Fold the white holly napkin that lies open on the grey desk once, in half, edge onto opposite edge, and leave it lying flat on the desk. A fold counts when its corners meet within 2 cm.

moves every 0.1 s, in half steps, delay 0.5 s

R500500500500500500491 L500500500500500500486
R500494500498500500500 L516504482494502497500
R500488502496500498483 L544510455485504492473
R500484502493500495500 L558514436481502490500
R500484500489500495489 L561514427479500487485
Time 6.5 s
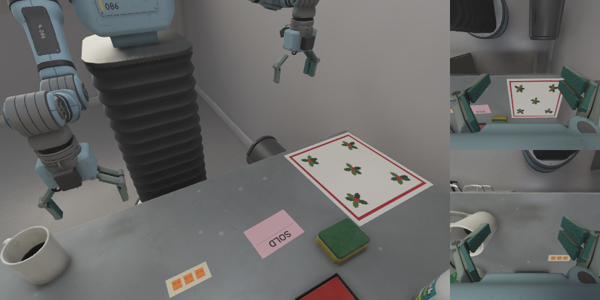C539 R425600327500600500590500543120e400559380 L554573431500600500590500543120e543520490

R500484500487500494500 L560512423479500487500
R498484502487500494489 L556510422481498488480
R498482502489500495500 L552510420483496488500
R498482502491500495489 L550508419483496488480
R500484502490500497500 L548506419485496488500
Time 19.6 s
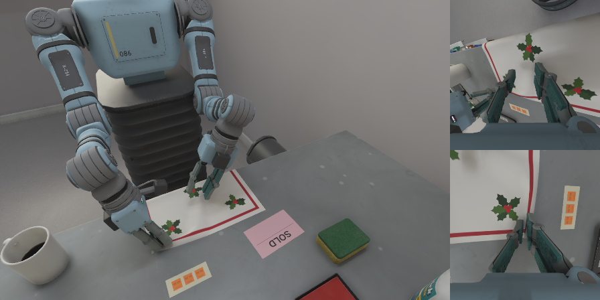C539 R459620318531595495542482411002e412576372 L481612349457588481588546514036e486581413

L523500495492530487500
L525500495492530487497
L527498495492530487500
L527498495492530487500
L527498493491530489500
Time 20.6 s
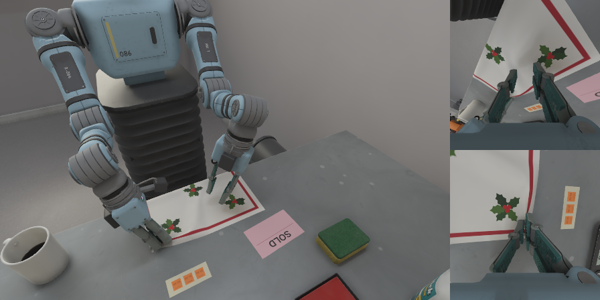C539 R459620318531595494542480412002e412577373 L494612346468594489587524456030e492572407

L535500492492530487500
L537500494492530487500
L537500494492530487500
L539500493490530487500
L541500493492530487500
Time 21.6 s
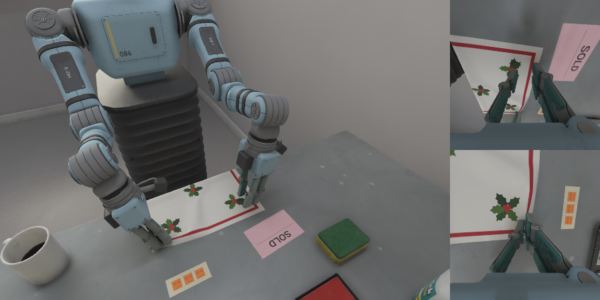C539 R459620318531595494542480412002e412577373 L514613343484598488550497413027e500564405

L494516497
L493532495
L494532497
L498524500
L498520500
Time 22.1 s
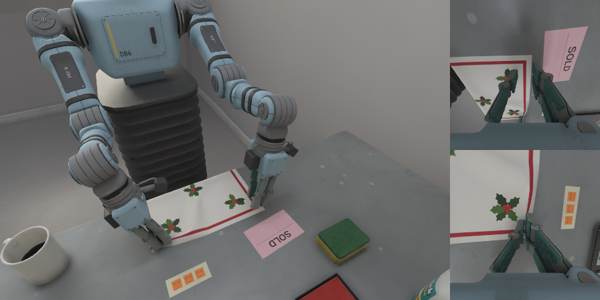C539 R459620318531595494542480412002e412577373 L517613342486598487543494410027e501563405

L498516500498500500491
L498514504496500498500
R500508504 L495516507496500498490
L495516509494500497491
L493516511494500497492
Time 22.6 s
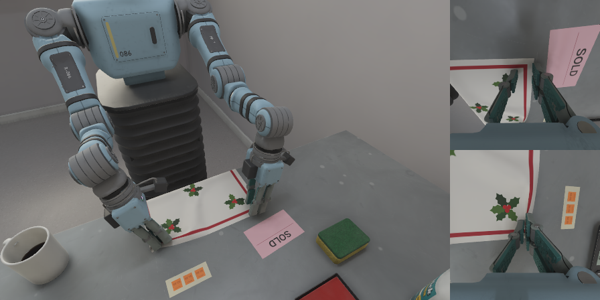C539 R459620318531595494542480412002e412577373 L516620342486598487543494410027e501563405

L495516511496500500495
L495516511
hold
L498514504502500502500
R500508502
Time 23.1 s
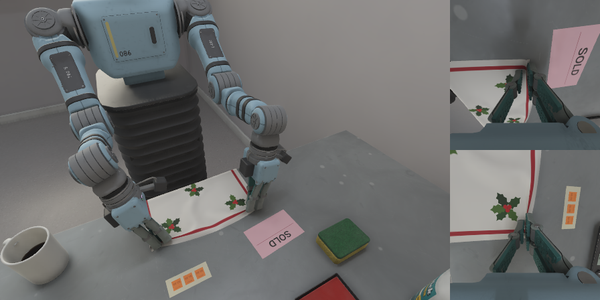C539 R459620319531595494542480412002e412578373 L515620343489598481542487410007e498572409

hold
hold
R505488493 L503494494
R510468481504500500500 L508472483
R514452469504500500500 L516454472
R514450467504500500500 L516448470
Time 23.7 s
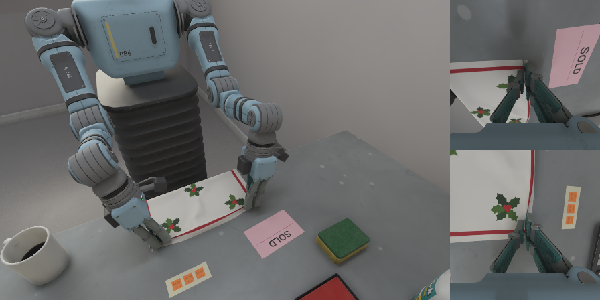C539 R459620319531595494542480412002e412578373 L514620344490597480542486410002e497574410

R516448466 L518448468498498500500
R519448460 L521448462496498500500
R522448454496502498500 L523448456492498497500
R524448451491504495500 L526448453487498492500
R527446445481506490500 L529448447477496489500
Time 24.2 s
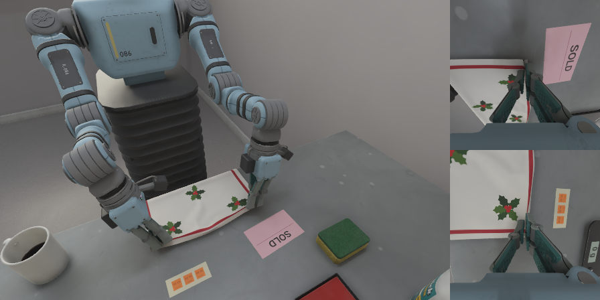C539 R461613314531595496542483411002e415567367 L516614340488598481542488410002e500564405

R527450445475508487500 L529450447473494489500
R518468464483506490500 L518468466481496492500
R508488485493502495500 L508488485
hold
hold
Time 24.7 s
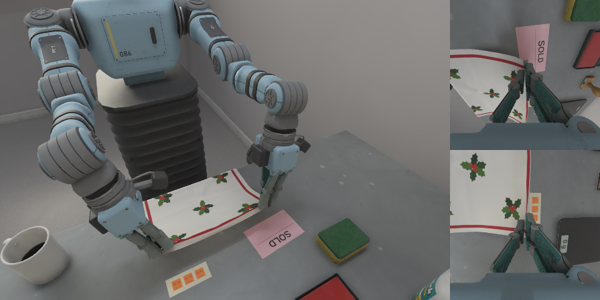C539 R467599303533594493541479411002e417543358 L522600329492596474543480412002e504544399

hold
hold
hold
hold
hold
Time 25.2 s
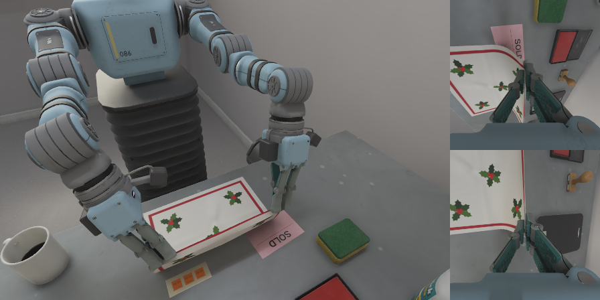C539 R470594296537591483536469412002e418541358 L526594323497593464544469416002e504543399

hold
R494492513500500498500 L494492515
R486484531500498496500 L486484533498500500500
R481484542500496496500 L479484542496500498500
R476486551502496496500 L473486553
R470490561502496496500 L468492565498502500500
R463502572503494494500 L463502572496502500500
R462512578505494495500 L462512578496502498500
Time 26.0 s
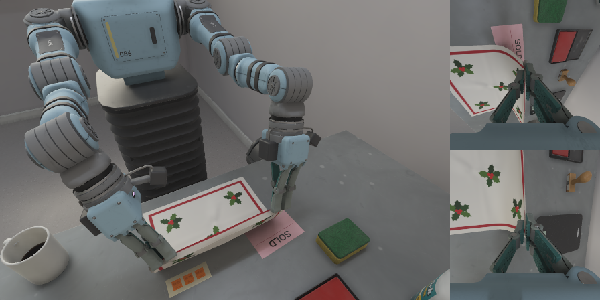C539 R469593298538591483536468412002e417552360 L525593325497593464544468416002e503553401

R462520580505494493500 L460522580488502497500
R460530578503494490500 L460530578482500496500
R463544572505494493500 L463544574490500497500
R468560567506494497500 L466560566502502498500
R473572557506494499500 L471572555510502501500
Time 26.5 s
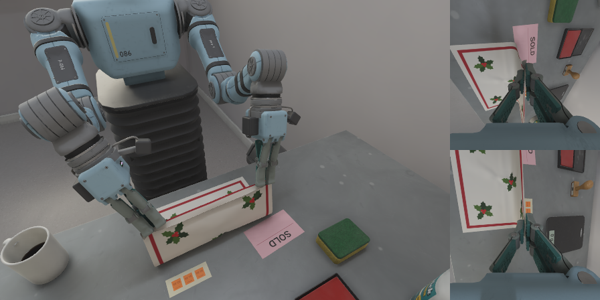C539 R461590314544588484537466414002e412574369 L517591341500591458543462418002e496576411

R476578549504494498500 L476578549512502501500
R479568540504494498500 L481566540508502501500
R484554532 L484554532
R487542525 L487544523
R490534517500500500512 L492534517500500500512
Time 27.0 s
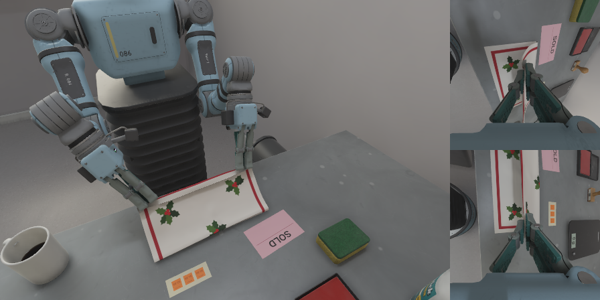C539 R452601333550585487539465415002e402591384 L507602361503587450541454421002e484594429

R495520507500500500500 L497518510
hold
L500502500
R498496502 L500498502502500500500
R488480503 L499482512
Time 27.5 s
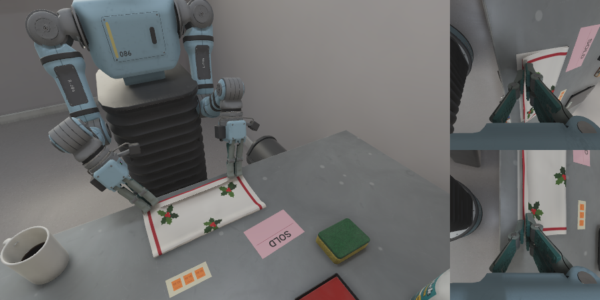C539 R447617342552585490541466415002e395599395 L503618369502589454540457419002e478600441

R481464504502500500496 L498464518500500502496
R497470508510498497500 L487470507501504510500
R523482513521496492494 L475484489502508520495
R554492521527496491500 L455494470501510528500
R575494529527496491495 L438496460500510530494
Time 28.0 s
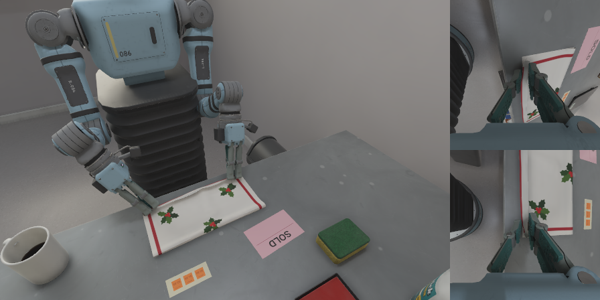C539 R446618343552585491541466415014e394599395 L502618371502589454540458419014e478600441

R575494531527494489500 L436496462500510532500
R565496528527494489500 L442496467500510532500
R540502517521498492500 L462502479499508524500
R517510506513500493500 L483510490500504516500
R506528503 L494528497499502508500
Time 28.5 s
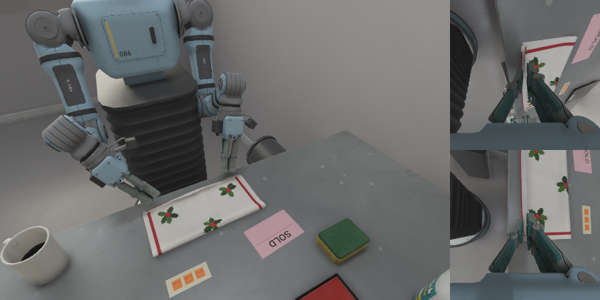C539 R452612346556583505541477412004e400595390 L495613369486588455542464416004e480598436

R500542502502500498500 L498538500
R498530500 L500528502
hold
L500508500
hold
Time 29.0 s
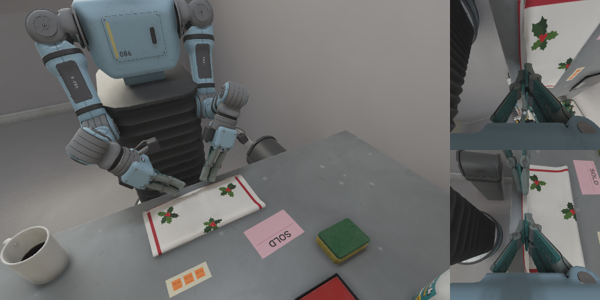C539 R464614351561576522543491410000e405593389 L485615362465584458543474413000e481597434

hold
R500480498 L500484500
R500456498498500502523 L502462500502500500523
R496446498490500503500 L506448501497498494500
R491448495479502504540 L512446503490494485540
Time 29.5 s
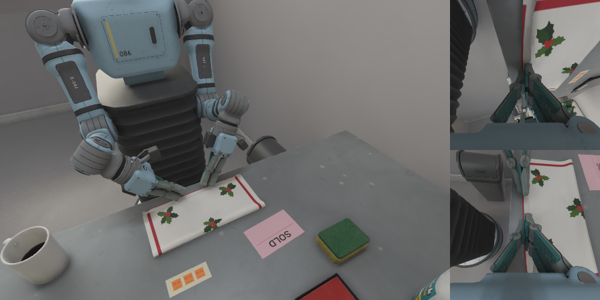C539 R464618351562576522543491410000e404594390 L485619362465583456543473414000e481598436

R478448485474506501540 L525446507485490478540
R467450476470506496540 L541450511481488476540
R452452462468506496533 L559452513481488472533
R441454451470506500540 L575452513483488470540
R433454442471504505528 L589454515489490471528
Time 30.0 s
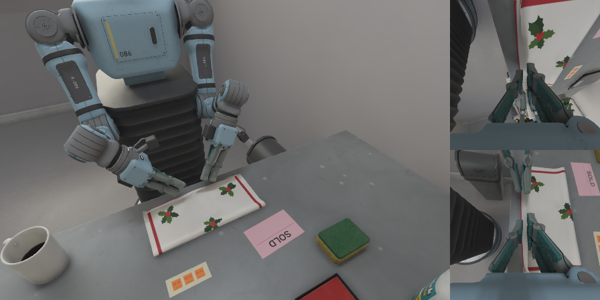C539 R463608350560578515542485411025e406593389 L486609363470583453543468416025e480597433

R433458440473504509500 L593458515493490473500
R454474460481502508500 L563474512496494483500
R486492486 L522492505499498494500
hold
hold
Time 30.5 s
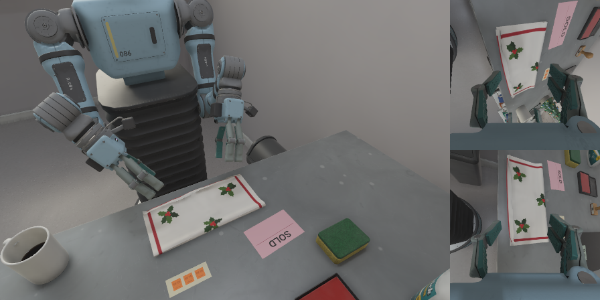C539 R450595340561579490537460416104e396593384 L503596367496579439540445426104e488597436

hold
hold
hold
hold
hold
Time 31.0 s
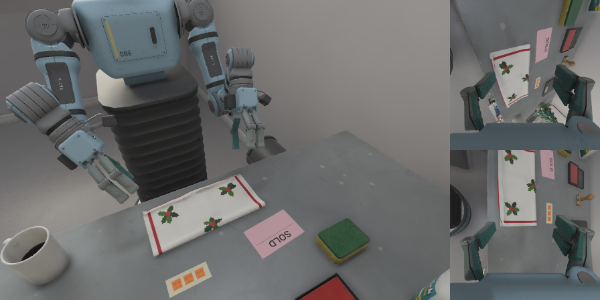C539 R444592335558579483538455419105e391591380 L511593368504578438538441428105e495596437

hold
hold
hold
hold
hold
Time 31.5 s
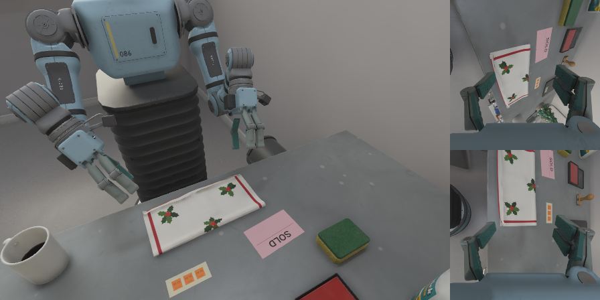C539 R444592335558579483538455419105e392591380 L511593368504578438538441428105e495596437

hold
hold
hold
hold
hold
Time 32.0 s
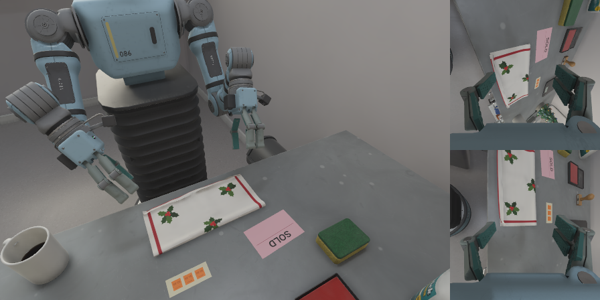C539 R444592335558579483538455419105e392591380 L511593368504578438538441428105e495596437

done
